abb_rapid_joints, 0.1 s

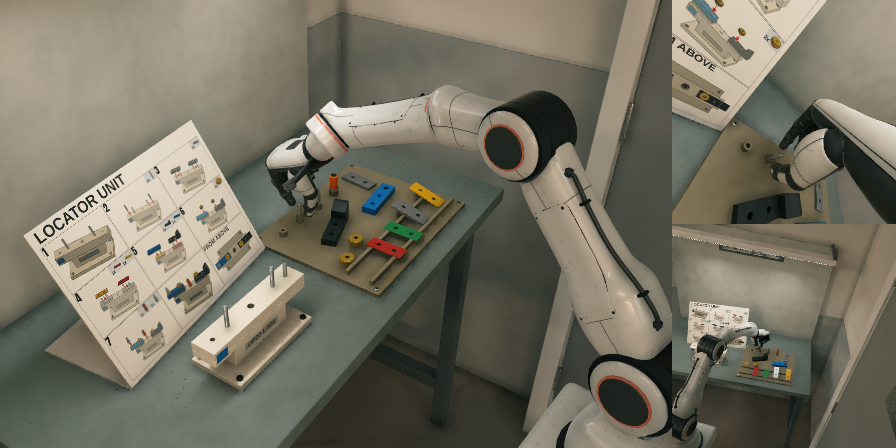R joints 9 37 80 -28 27 0, 827 -149 47, 4 -26 -97, 100 -6 5, 15, tips 21 40 177, 22 92 178, 9 62 105, -14 57 94, -30 55 84. Torso joints 455. Camera -33 748 882, 52 -62 -58, -76 -65 0
MoveAbsJ [8.7,36.7,79.6,-28.1,27.0,-0.2], vmax, fine, tool0;
g_MoveTo 15.3;
Set_thumb [21.0,40.4,176.7];
Set_index [21.5,92.4,178.5];
Set_middle [8.9,61.6,105.2];
Set_ring [-14.4,56.7,93.9];
Set_little [-30.2,55.2,84.4];
Set_torso [455.0];

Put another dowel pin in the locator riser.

g_MoveTo 9.9;
Set_thumb [21.0,45.4,176.7];
Set_index [21.5,85.4,178.5];
Set_middle [8.8,61.7,105.5];
Set_ring [-14.4,56.8,93.8];
Set_little [-29.8,55.1,84.5];
